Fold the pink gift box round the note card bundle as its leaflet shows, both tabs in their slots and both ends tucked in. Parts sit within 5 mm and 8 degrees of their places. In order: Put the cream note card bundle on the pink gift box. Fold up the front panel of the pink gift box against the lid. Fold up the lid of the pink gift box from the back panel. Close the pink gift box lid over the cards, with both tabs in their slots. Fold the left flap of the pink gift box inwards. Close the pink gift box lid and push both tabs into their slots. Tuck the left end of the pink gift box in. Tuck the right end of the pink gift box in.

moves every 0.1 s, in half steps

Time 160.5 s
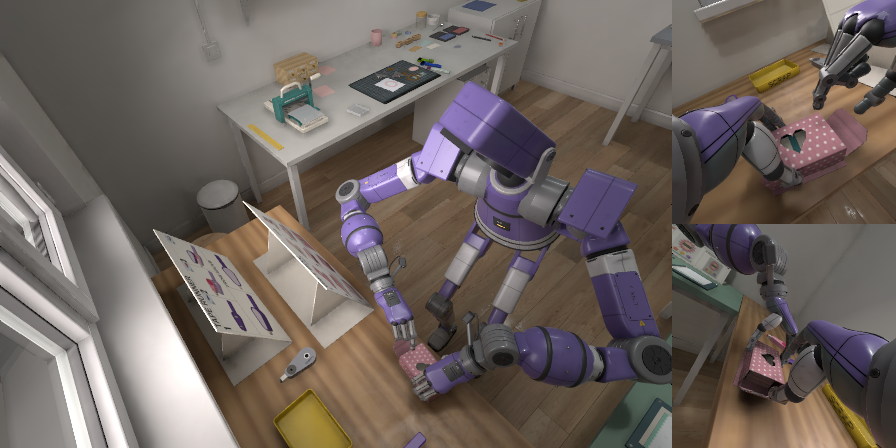C547 R524731362516588456530453417033t515514624i515580625m506544574r490541566e494708475 L536741341484596525587502549071t515498624i521411625m504411625r487411622e640703332

R497506507495500498500
R494510513486500496500 L500502500
R493510515481500494500
R494510513481500494500
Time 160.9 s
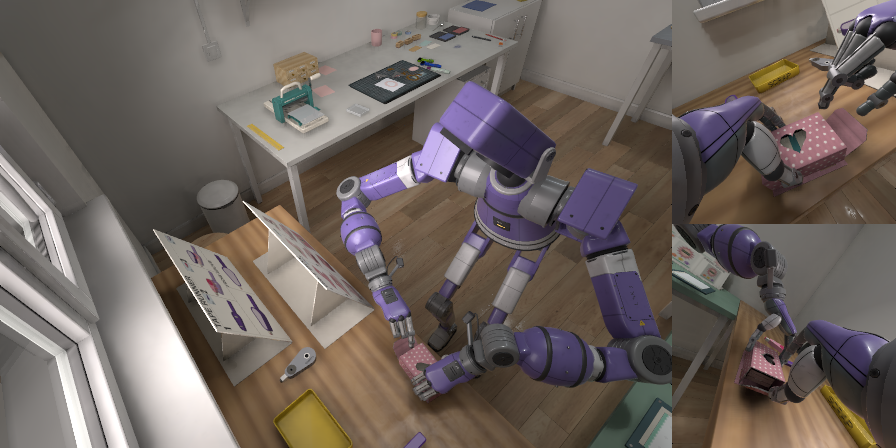C547 R523732363518585450529447420033t515514624i515580625m506544574r490541566e495708480 L536741341484596524587502549071t515498624i521411625m504411625r487411622e640703332

R495518511476500491500
R498522504472500489500
R502512490479502493500
R513496477488500497500
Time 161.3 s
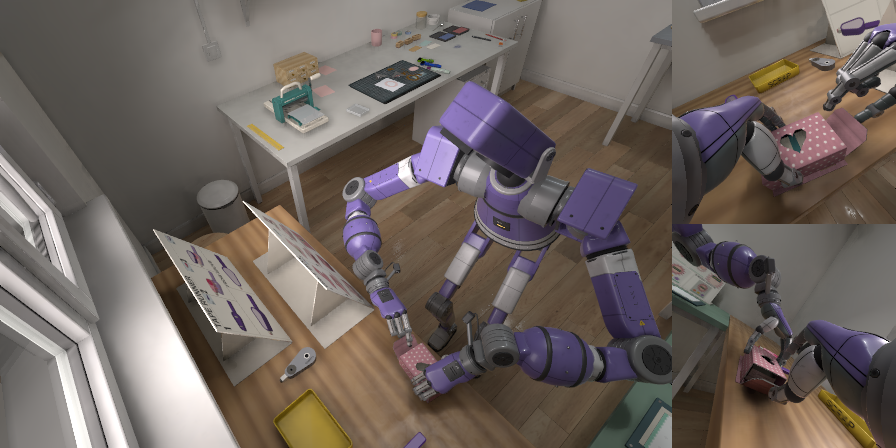C547 R523735364523572435524431432033t515513624i515580625m506544574r490541566e500714484 L536741341484596524587502549071t516498624i521411625m504411625r487411622e640703332

R516482470
R518476471
R517478473
R514484474
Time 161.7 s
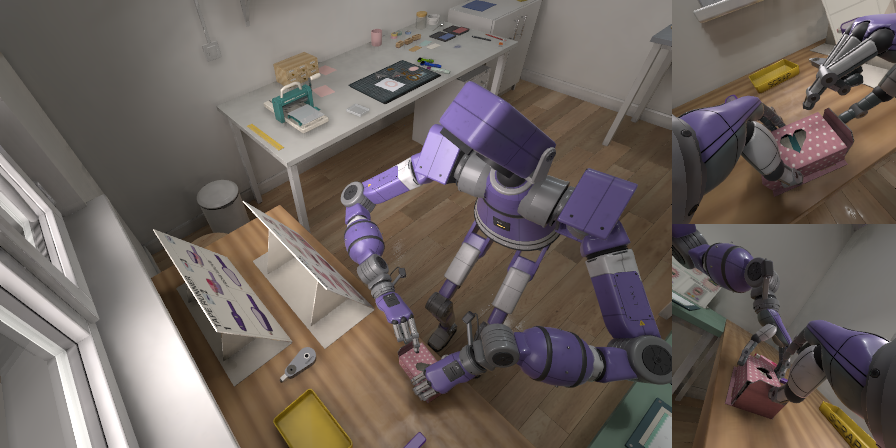C547 R527730357524571433524429433034t515513624i515580625m506544574r490541566e498713478 L536741341484596524587502549071t516498624i521411625m504411625r487411622e640703332

R512492479
R509496484
R508498488 Lt499486500
R505502489
